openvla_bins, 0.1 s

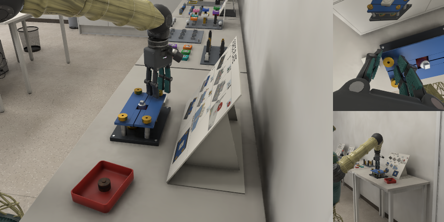R -27 -75 1026, 0 86 50, -69 36 -62, 42. Base. Camera 1358, 1 -87 -50

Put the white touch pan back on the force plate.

128 122 127 129 113 119 174 128 128 128
